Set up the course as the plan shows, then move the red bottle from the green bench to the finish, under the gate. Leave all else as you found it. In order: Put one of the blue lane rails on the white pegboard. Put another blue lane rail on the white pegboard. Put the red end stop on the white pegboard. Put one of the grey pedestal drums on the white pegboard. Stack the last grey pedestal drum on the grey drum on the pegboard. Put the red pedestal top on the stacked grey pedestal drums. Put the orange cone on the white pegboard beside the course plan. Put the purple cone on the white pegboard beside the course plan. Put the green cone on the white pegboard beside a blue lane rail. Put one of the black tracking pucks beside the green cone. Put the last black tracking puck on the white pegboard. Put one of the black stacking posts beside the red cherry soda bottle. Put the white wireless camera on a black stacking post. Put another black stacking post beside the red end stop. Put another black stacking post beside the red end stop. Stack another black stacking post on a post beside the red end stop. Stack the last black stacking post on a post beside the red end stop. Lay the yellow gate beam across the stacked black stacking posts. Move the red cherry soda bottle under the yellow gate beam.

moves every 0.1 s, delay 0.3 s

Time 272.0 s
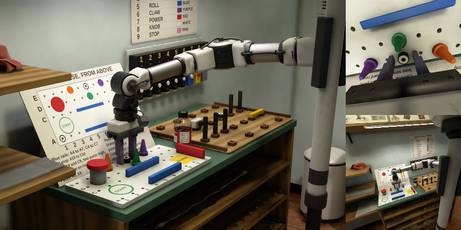C516 R464643613500600500442499418045e538572665

R502462506500502500500
R506453514500504500500
R511455525500508500500
R517463536500513500500
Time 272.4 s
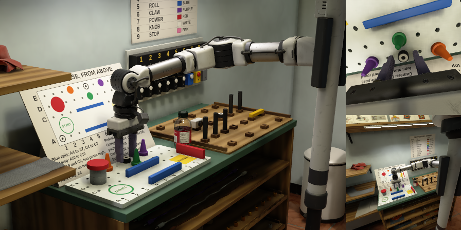C516 R464639613499600500442499418045e538570666

R522474545500516499500
R524484549500518499500
R525491551500519499500
R525495551500520500500
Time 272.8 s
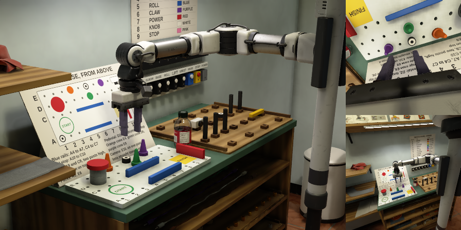C516 R468621622499600500434499425045e543560674

R525496551500520500500
R526496551500519500500e538501526
R527496551500519499500
R528497550500519499500
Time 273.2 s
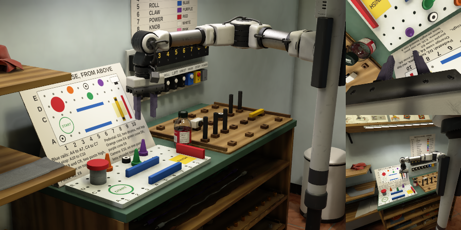C516 R478616643499600500416499445045e557557688

R530497549500519499500
R531496549500520500500
R531496548500520500500
R532496547500519499500
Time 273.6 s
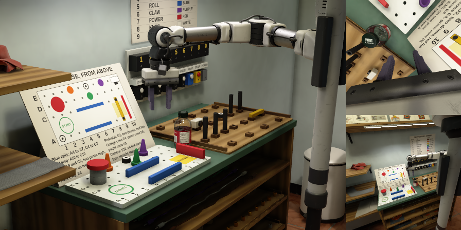C516 R488615664499600500405499470045e573557698

R533496546500519499500
R535496546500519500500
R536496545500519500500
R537496544500519499500
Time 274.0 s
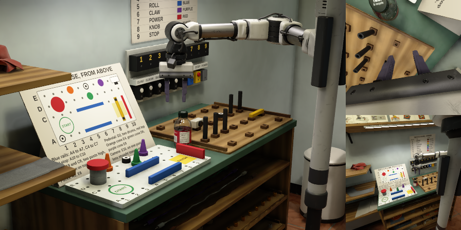C516 R501613684500600500400500497045e590556704

R537496544500520499500
R537497543500520500500
R538497543501519500500e536501499
R538497543501517499500
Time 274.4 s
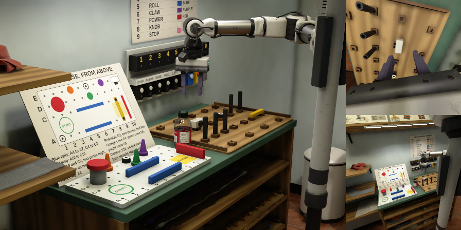C516 R516612702500600500403500524045e607555707

R538500543500514499500
R536507541500510500500
R529516533500505500500
R517523518500502500500
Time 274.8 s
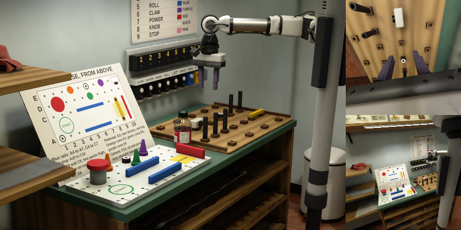C516 R531610720500600500413500549045e621554707

R506522506
R502513501
hold
R500500500
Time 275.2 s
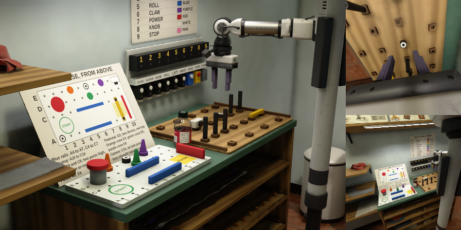C516 R542616734500600500418500557045e629557706

hold
R499505500
R500514500
R500523500
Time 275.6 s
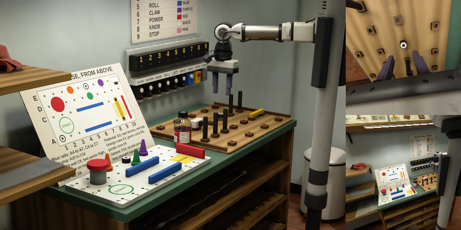C516 R543619734500600500418500558045e630559706

R500529500
R499532499
R500533499
R500530500
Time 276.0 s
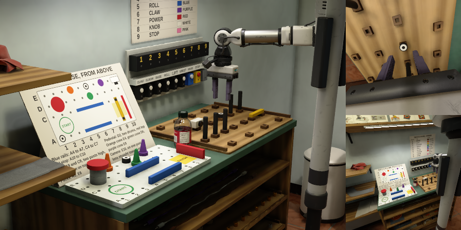C516 R543625734500600500418500558045e629561706

R500524500
R500516500
hold
R500502500
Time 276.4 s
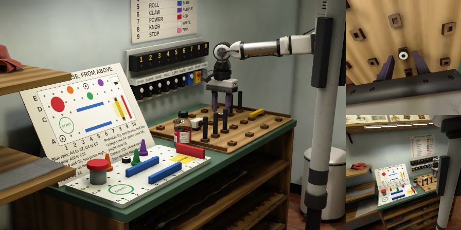C516 R543638734500600500418500558045e629567706

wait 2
R500499500500500500460
R500499500500500500460
R500500500500500500460
hold
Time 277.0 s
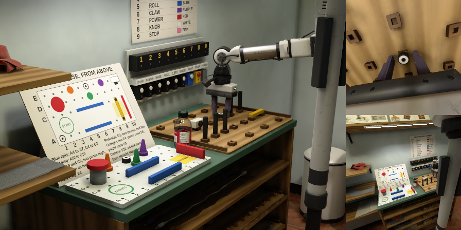C516 R543641734500600500418500558045e628569706

R500500500500500500461
hold
hold
hold
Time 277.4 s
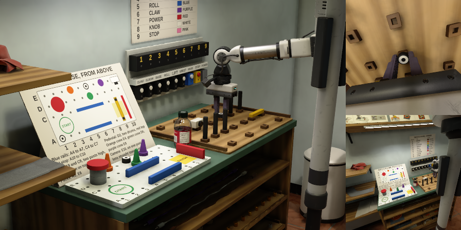C516 R543641734500600500418500558025e628569706

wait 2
R500488500
R499475499
R492463491e499486501
R484460480
R474466469
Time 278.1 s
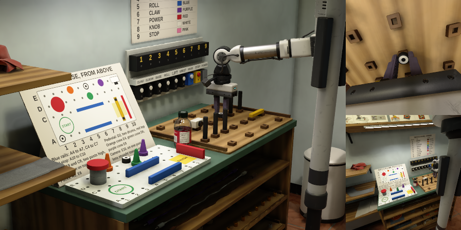C516 R543640734500600500418500558025e628569706

R468476461
R464486457
R463491456
R464495456
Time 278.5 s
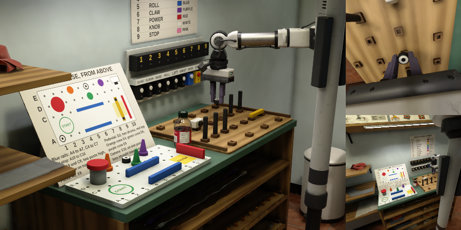C516 R537625727500600500418500558025e626562706

R464496456
R463496456
R463495455
R464495455
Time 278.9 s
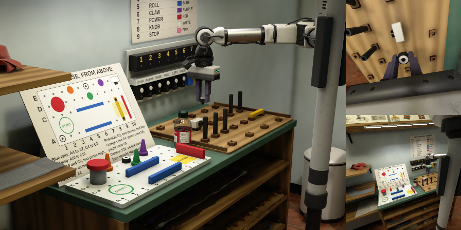C516 R522620709500600500418500558025e613560707

R465496454
R466497453
R467498452
R469498451500500500500e459503486
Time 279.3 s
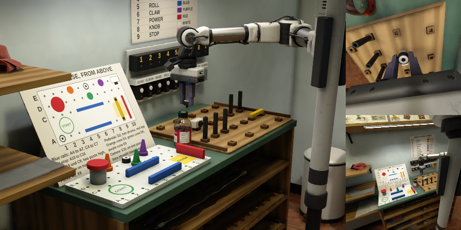C516 R508619690500600500418500558025e597558706

R471499450
R473499449
R475500449
R477501448
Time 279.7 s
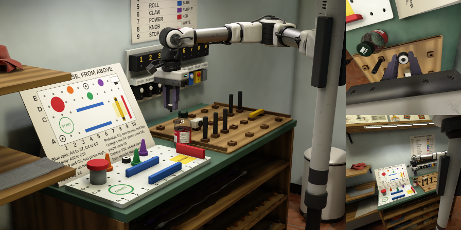C516 R494618670500600500418500558025e580558701

R478502447
R480502446
R482502445
R484503444
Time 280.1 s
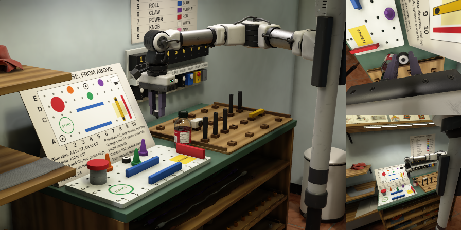C516 R484618649500600500418500558025e564558692

R486504444
R488505444
R490506444
R491506443
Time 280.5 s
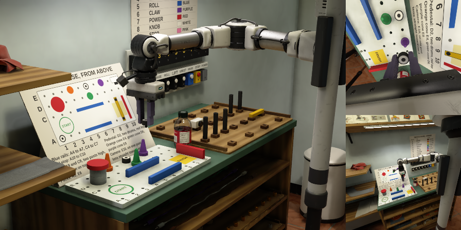C516 R477618626500600500418500558025e549558681

R493506443
R494506443
R494507444
R493507443
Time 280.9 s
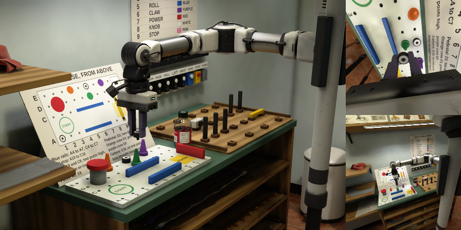C516 R472621603500600500418500558025e538560666

R493507443500500500500
R494507443
R494509444
R494515447
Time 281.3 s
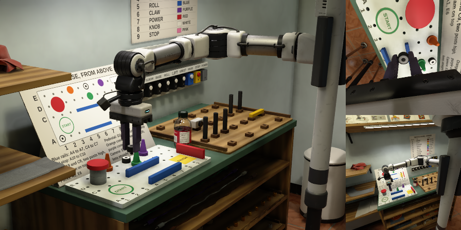C516 R470623580500600500418500558025e529561649

R495523454
R497528471
R499527488
R499517498
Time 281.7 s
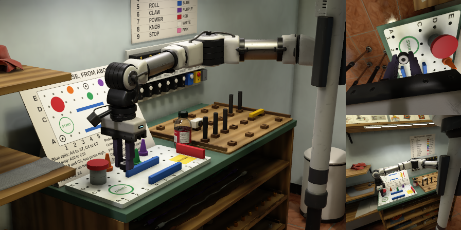C516 R468627557501600500418501558025e524563628

hold
R500500500
hold
hold
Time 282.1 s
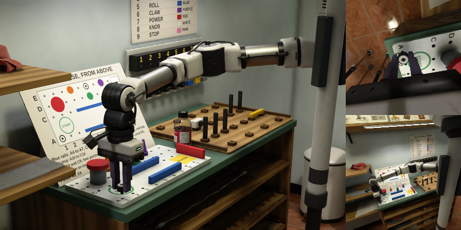C516 R467637549500600500418500558025e523568619

R501502499
R501504498
R501506498
R500506499
R500506500
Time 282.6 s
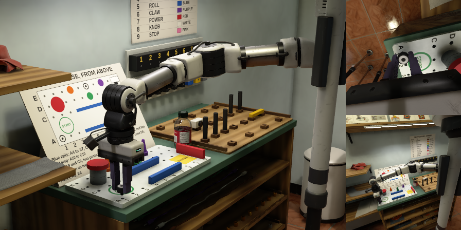C516 R467638549500600500418500558025e523569620

R500506500
R500506500
R500508500
R500506500
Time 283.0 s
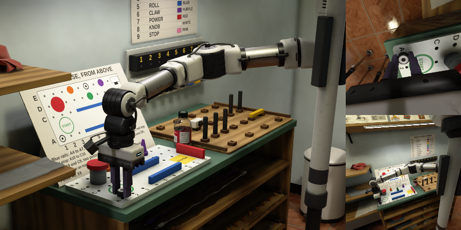C516 R467640548500600500418500558025e523570619

hold
hold
R500501500500500500515
hold
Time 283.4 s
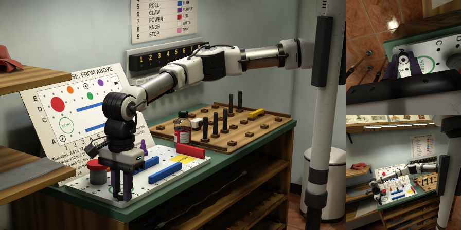C516 R467642548500600500418500558025e524571618

hold
hold
hold
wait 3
R500496501
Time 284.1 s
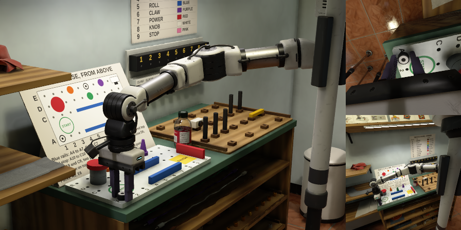C516 R467643548500600500418500558039e524571619

R501483503
R505470507
R515467519e502487533
R525473533
R531482542
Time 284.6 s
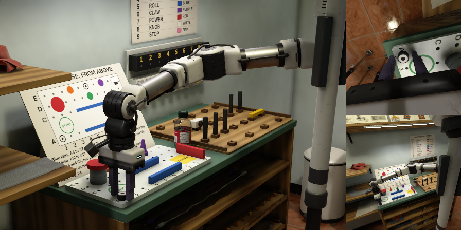C516 R467640549500600500418500558040e523570620

R533488544
R534491545
R535492546
R535492546
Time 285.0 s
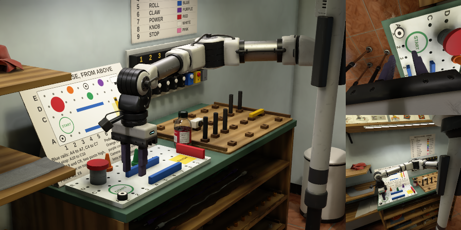C516 R476629560499600500418500558040e525565637

R534492546
R532492546500500499500
R531492547
R530492548
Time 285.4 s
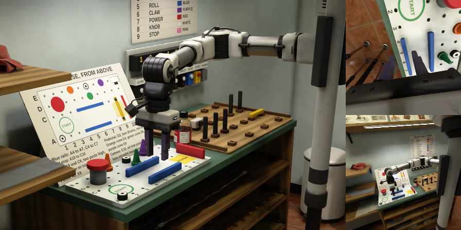C516 R490625579499600500418499558040e533562659

R529492548
R528492549
R526491550e545498536
R525491551
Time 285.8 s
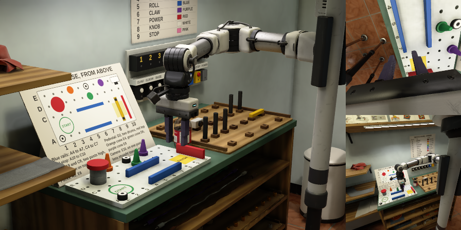C516 R502622598499600500418500558040e546559678

R523492551
R522492552
R521492552
R519492553500500500500
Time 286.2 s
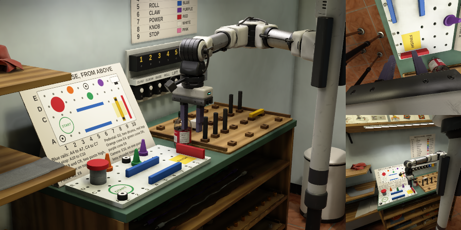C516 R513619619500600500418500557040e565558693

R517492553
R517492553
R517492553
R517492554e547501505
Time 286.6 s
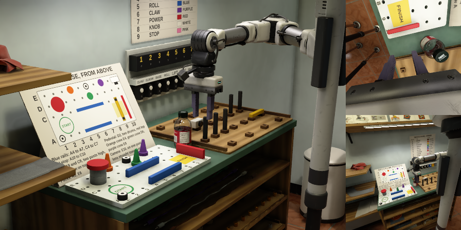C516 R521615640500600500418500558040e587556703

R517494553
R516502551
R514511545
R509519529
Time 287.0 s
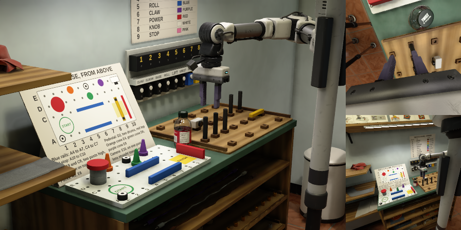C516 R528612662500600500418500557040e608555707

R504522512
R501515502
hold
R500500500
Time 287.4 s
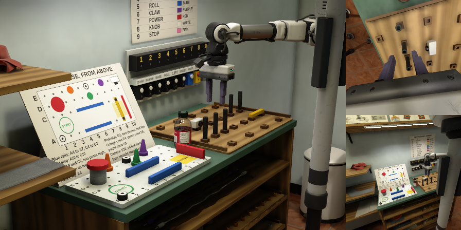C516 R534615680500600500418500558040e621558707

hold
R500502500500500500495
R500510500
R500519500
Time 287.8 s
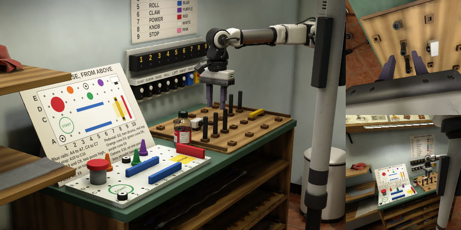C516 R534619681500600500418500558040e621560707

R500525500
R500527500
R500523499
R500517499
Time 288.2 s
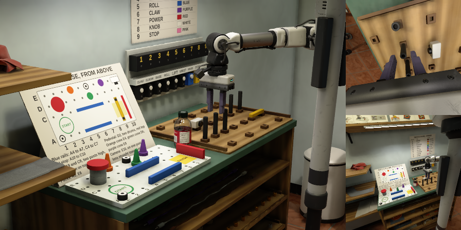C516 R534624681500600500418500558035e621561707

R500509500
hold
hold
R500500500500500500466
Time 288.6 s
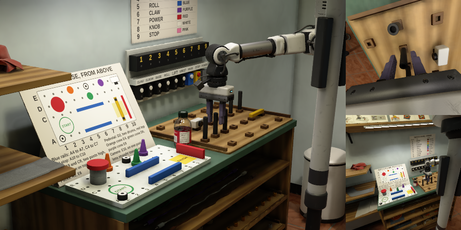C516 R534633681500600500418500558035e621566707

hold
hold
hold
hold
hold
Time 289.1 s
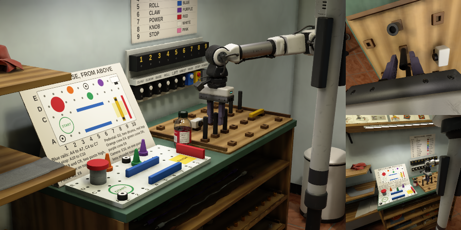C516 R534633681500600500418500558022e621566707

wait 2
R500488500
R497476501e500490501
R483470503500503500500e484490501
R467474506500507500500e468489502
